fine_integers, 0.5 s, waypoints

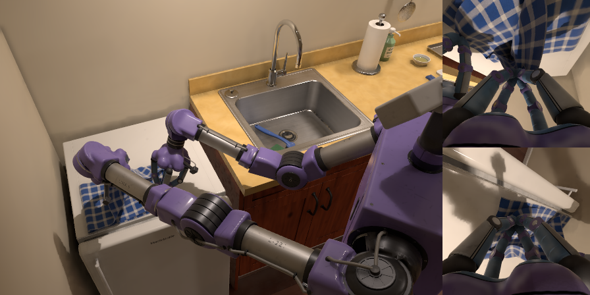R 725 -33 904, 12 38 -92, 86 43 29, 0, tips 0 -10 179, 9 1 180, -2 8 180, -15 2 179. L 862 23 978, 25 -52 -82, 32 84 -44, 0, tips 0 9 179, 9 -1 181, -2 -9 180, -14 -3 179. Camera 152 626 1935, 33 -64 -70, -89 -46 0
72543,-3253,90362,-15168,-25687,-6075,0,0,-968,17945,887,54,17987,-237,808,18031,-1536,233,17907,86157,2267,97813,3574,26957,-7197,0,0,900,17934,862,-117,18057,-200,-925,18021,-1434,-314,17944

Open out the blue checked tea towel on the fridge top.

72589,-3359,91619,-15146,-25664,-6052,0,0,1222,16489,-2352,36,15631,12,-2429,15571,1524,-7,15815,86155,2280,97822,3575,26957,-7187,0,0,-1333,16506,-2462,-2,15554,23,2361,15614,1700,27,15869
